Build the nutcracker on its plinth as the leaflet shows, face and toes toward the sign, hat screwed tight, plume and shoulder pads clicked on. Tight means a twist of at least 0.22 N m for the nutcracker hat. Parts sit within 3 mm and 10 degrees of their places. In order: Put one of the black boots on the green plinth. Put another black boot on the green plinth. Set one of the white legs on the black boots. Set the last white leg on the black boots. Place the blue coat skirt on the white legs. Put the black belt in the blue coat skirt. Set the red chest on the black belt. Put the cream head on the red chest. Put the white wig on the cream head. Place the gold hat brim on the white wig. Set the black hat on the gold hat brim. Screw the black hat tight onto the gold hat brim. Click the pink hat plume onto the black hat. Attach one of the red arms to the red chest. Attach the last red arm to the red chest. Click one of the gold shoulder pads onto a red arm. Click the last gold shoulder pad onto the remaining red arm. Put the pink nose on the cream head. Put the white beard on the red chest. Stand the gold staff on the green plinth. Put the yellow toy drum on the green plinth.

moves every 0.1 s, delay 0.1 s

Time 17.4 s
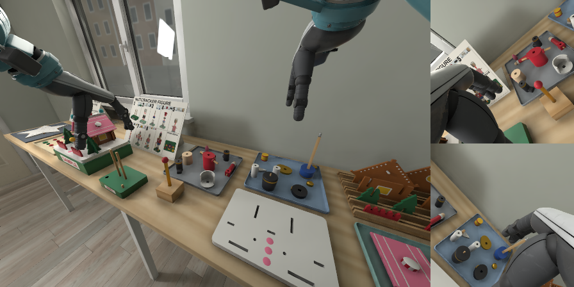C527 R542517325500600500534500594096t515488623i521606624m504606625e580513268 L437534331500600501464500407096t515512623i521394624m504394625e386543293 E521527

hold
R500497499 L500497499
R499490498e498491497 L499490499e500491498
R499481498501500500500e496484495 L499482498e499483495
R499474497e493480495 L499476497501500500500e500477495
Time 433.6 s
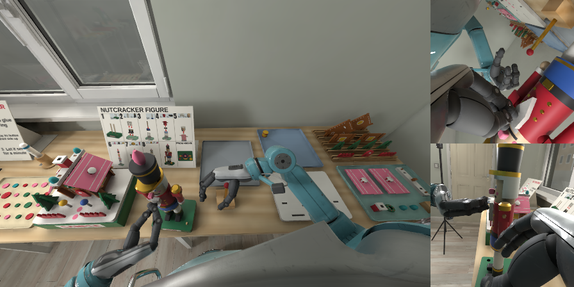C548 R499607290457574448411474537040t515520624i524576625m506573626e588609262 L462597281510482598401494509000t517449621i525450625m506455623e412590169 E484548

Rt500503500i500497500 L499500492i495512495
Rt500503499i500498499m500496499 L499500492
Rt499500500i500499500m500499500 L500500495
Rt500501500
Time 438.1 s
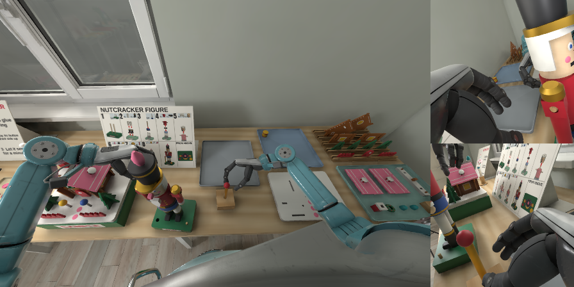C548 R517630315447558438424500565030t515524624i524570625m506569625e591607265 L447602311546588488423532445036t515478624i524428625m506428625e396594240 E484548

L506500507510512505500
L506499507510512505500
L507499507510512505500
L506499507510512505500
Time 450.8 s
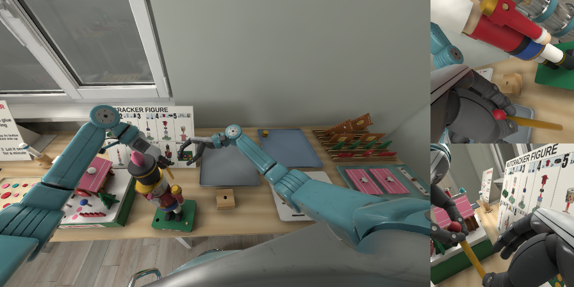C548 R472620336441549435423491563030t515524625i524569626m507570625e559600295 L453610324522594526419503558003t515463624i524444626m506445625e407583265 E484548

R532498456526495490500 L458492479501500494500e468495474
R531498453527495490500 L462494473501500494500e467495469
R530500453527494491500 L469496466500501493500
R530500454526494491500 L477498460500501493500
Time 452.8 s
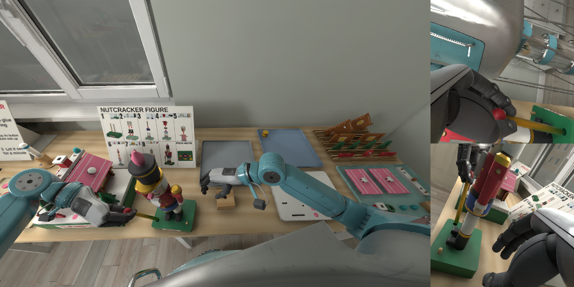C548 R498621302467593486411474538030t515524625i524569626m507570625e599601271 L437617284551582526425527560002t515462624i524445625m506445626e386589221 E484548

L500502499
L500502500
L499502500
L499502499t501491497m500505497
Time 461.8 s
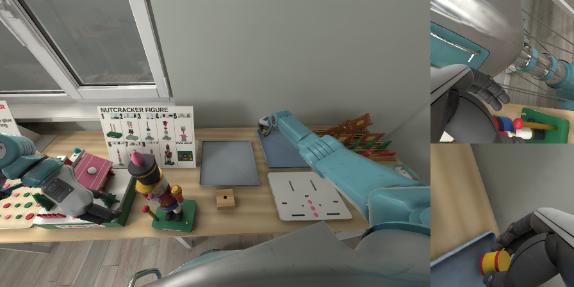C548 R575647407531594514460500592025t515527624i524566626m506567625e577581311 L432599283524595522424504565050t515486624i524421625m507421625e380577231 E484548

R500492500t501513497
hold
Ri499492498
hold
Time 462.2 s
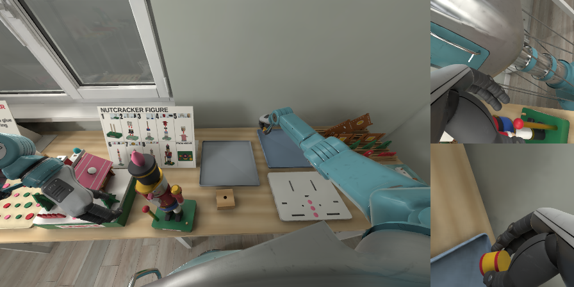C548 R575644407531594514460500592025t515527624i524566626m506567625e579581310 L432599283524595522424504565050t515486624i524421625m507421625e380577231 E484548

R499498498
R495488490500494500500
R490478478500487500500
R482477466500482500500
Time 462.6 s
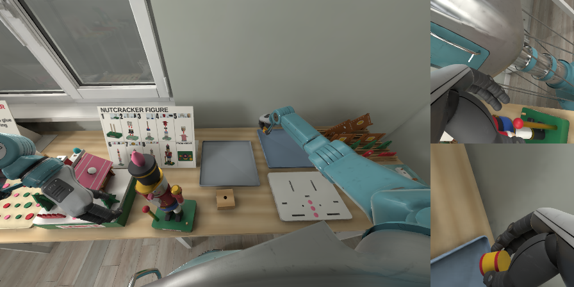C548 R573640404530594516454500589025t515527624i524566626m506567625e583582307 L432599283524595522424504565050t515486624i524421625m507421625e380577230 E484548

R475481459500480500500
R470486456499479501500
R468491456498478501500
R468494455498478501500
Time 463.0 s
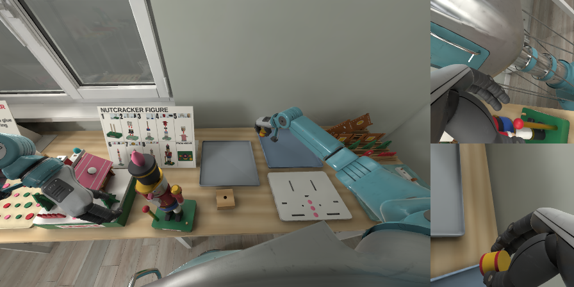C548 R562632388524594524431499572025t515527624i524566626m506567625e598585296 L432599283524595522424504565050t515486624i524421625m507421625e380577231 E484548

R468495454499478501500
R468496454499478501500
R467497455499478501500
R467498455499478501500
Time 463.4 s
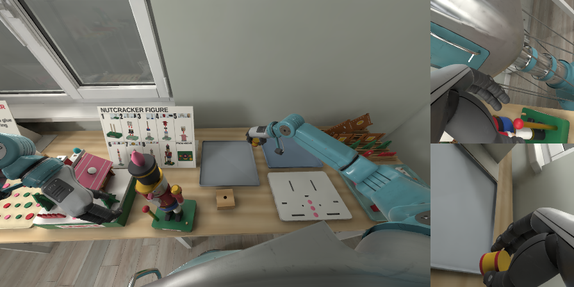C548 R548630368515594530411500546025t515527624i524566626m506567625e607584289 L432599283524595522424504565050t515486624i524421625m507421625e380577231 E484548

R467499455499479500500
R468499455499479500500
R467499455499478501500
R467499457499478501500
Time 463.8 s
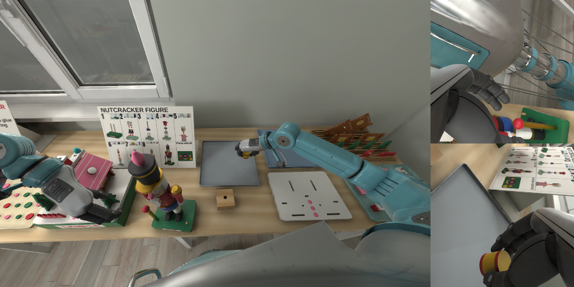C548 R534630349505594533401500517025t515527624i524566626m506567625e610583285 L432599283524595522424504565050t515486624i524421625m507421625e380577231 E484548

R467499457499478501500
R467499457499478501500
R467499458499479500500
R467499458499479500500
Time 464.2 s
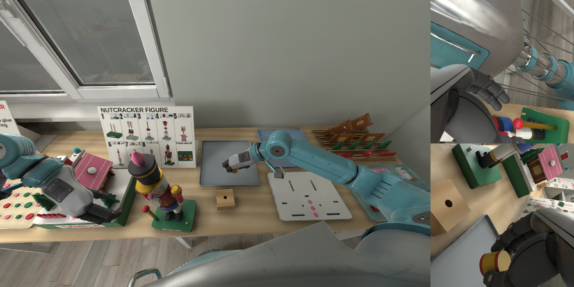C548 R520629330494595532401499484025t515527624i524566626m506567625e608585286 L432599283524595522424504565050t515486624i524421625m507421625e380577231 E484548

R467499458499479501500
R466500458499479501500
R466500459499478500500
R465501460499478500500t502513497i498492498
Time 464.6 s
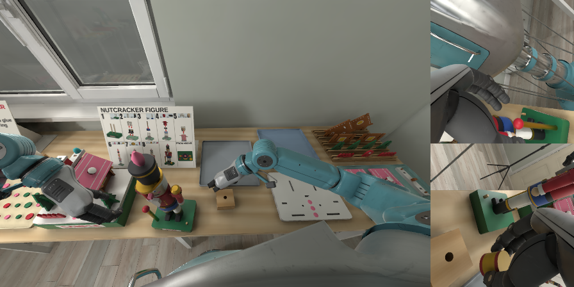C548 R505629312484595528411499454025t515527624i524566626m506567625e601590288 L432599283523595522424504565050t515486624i524421625m507421625e379577231 E484548

R463502461499479501500
R462504462499479501500
R462505464500479500500
R463509467500482500500
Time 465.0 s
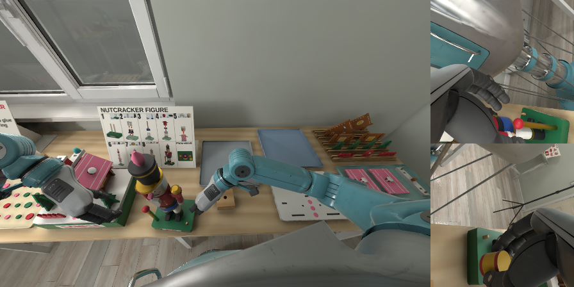C548 R489630294476595521430498429025t515527624i524566626m506567625e586596292 L432599283523595522424504565050t515486624i524421625m507421625e380577231 E484548

R467514472499486500500
R477517482499492500500
R488517492
R496512498
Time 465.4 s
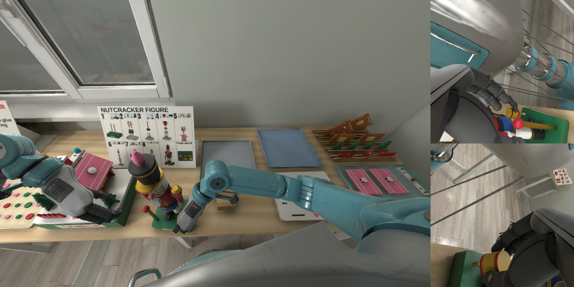C548 R477637284473595516444498417025t515527624i524566626m506567625e571601293 L432599283523595522424504565050t515486624i524421625m507421625e380577231 E484548

hold
hold
hold
R500502499
R500504499
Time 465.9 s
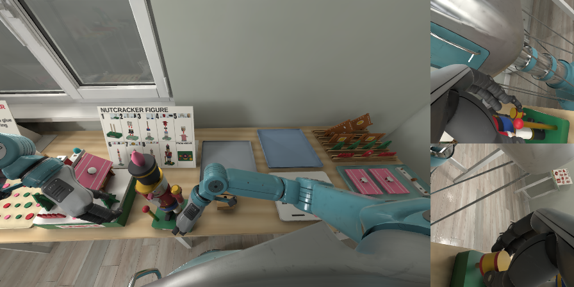C548 R476639284473595516443497418025t515527624i524566626m506567625e570601292 L432599283524595522424504565050t515486624i524421625m507421625e380577231 E484548

R500504499
R500503500
R500503500
R500503500
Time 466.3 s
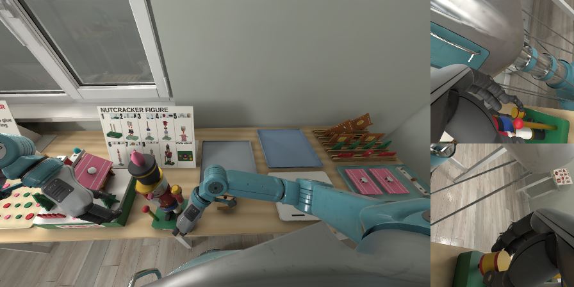C548 R476640283473595516443497418025t515527624i524566626m506567625e571602292 L432599283524595522424504565050t515486624i524421625m507421625e380577231 E484548

R500503500
R500503500
R500504500
R500505500
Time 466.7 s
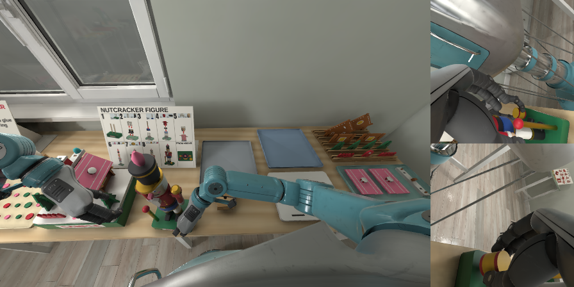C548 R476641283473595516443497418025t515527624i524566626m506567625e571602291 L432599283524595522424504565050t515486624i524421625m507421625e380577231 E484548

R500505500
R500504500
R500503500
R500503499
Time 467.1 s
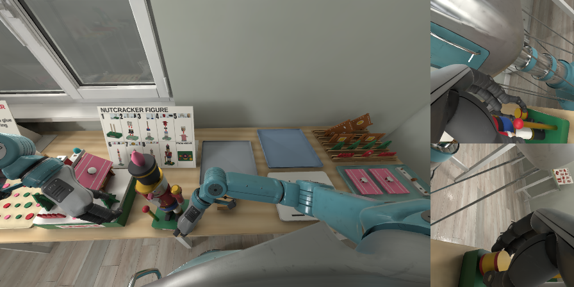C548 R476644283473595516443497418025t515527624i524566626m506567625e571602291 L432599283524595522424504565050t515486624i524421625m507421625e380577231 E484548

hold
hold
Rt501510497i499494498m500495498
Rt500503499i500498499m500498499
Rt500499500i500501500m500501500
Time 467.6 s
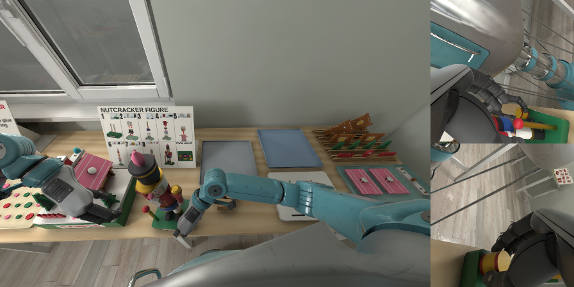C548 R476644283473595516443497418025t515526624i524566626m506567625e571603290 L432599283524595522424504565050t515486624i524421625m507421625e380577231 E484548

Rt500499500i500502500m500502500
Rt500499500i500502500m500502500
Rt500498500i500503500m500503500
Rt500495500i500507500m500505500
Rt500491500i500510500m500508500
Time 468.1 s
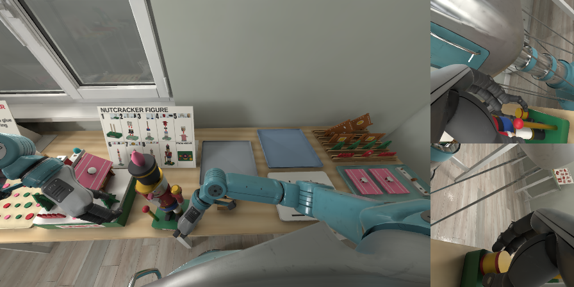C548 R476644283473595516443497418031t515523624i524569626m506570625e571603290 L432599283524595522424504565050t515486624i524421625m507421625e380577231 E484548

Rt500493500i500507500
hold
hold
Rt501500500
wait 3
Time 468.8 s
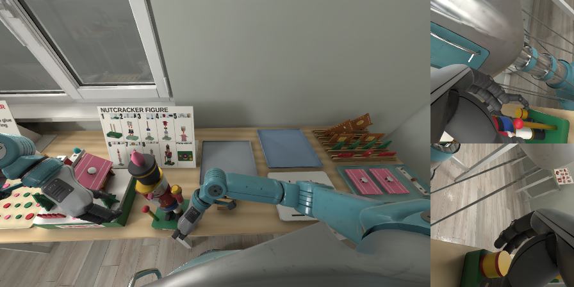C548 R476644283473595516443497418046t515516624i524577626m506577625e571603290 L432599283524595522424504565050t515486624i524421625m507421625e380577231 E484548

hold
R500499500
R501496500
R502492499
R504488498
R505483497
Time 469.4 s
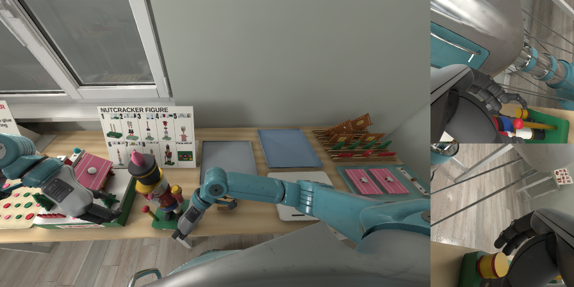C548 R477642283473595516443497418046t515516624i524577626m506577625e571602291 L432599283524595522424504565050t515486624i524421625m507421625e380577231 E484548

R506479496499501500500e504499501
R507475496497502500500 L499499500498499499500
R510469496491507501500 L494494501493494497500
R513464497485511502500 L489488501487489494500
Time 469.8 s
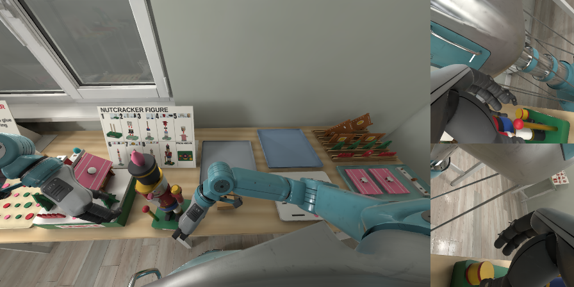C548 R480632281473595513441494419046t515516624i524577626m506577625e573601292 L432599283524595520423506563050t515486624i524421625m507421625e380577231 E484548

R523465500481514502500 L486485502483485493500
R532469504479515502500 L485483502481483492500
R539474509478516503500 L484483502480482492500
R543479512478516503500 L484483502480482491500
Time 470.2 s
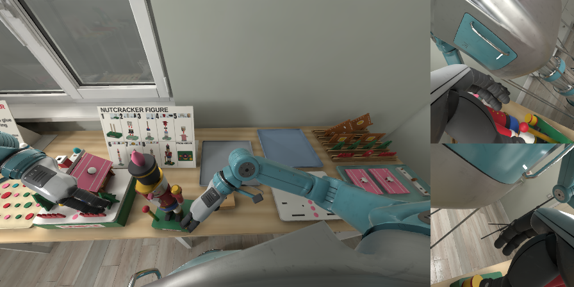C548 R491617281470595492426472438046t515516624i524577626m506577625e585598290 L426592284533595503413529540050t515486624i524421625m507421625e378575230 E484548

R545482513479516503500 L484483502480483491500
R545484512479515503500 L484484501480483492500
R541485511481514503500 L485485501482484493500
R535488510484512502500 L487487500485486493500
